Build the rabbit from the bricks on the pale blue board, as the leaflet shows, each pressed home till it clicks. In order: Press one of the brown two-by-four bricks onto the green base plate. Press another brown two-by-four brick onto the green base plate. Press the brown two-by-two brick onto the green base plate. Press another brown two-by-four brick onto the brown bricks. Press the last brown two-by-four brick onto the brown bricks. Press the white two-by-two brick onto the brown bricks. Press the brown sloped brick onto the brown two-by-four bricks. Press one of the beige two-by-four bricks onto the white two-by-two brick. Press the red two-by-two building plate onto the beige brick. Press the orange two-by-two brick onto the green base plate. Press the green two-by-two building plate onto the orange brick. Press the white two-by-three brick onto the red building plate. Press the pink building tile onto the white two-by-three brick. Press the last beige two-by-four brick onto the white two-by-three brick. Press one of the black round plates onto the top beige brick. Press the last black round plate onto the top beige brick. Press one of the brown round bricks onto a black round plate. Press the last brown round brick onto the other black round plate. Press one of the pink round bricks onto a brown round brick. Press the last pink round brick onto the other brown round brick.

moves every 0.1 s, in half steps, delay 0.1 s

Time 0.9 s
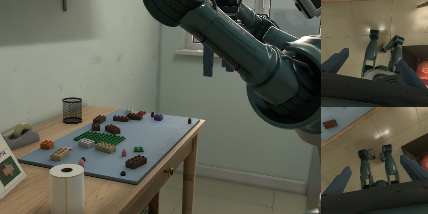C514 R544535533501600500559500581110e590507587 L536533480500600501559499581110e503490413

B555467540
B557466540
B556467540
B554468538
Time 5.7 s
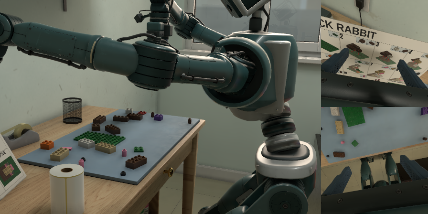C514 R500535570501600500534500594110e529508634 L382546442429570508510500599110e495521425

L522532505500500497500
L530550504499498494500
L535562504501498493500
L539568503501500493500
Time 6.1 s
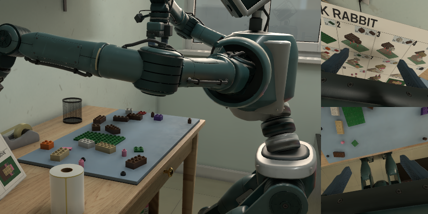C514 R500535570501600500534500594110e529508634 L387554443431572507510500600110e498524422

L539564503501500493500
L532552502499500494500
L520536503
L512520501500500497500
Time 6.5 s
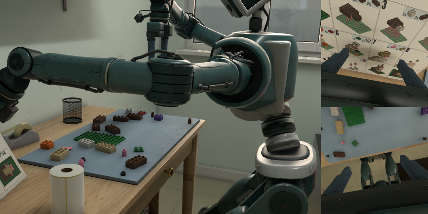C514 R500535570501600500534500594110e529508634 L394566443434575507510499600110e503528417

hold
hold
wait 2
L504510501499500494500
L510524503500500487500e493492505
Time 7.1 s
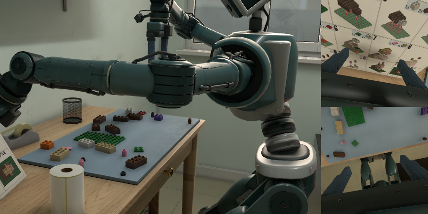C514 R500535570501600500534500594110e529508634 L395568444435576507509499600110e504528417

L519540505498500480500
L525548504497502478500
L529556502497502475500
L526552500497500475500
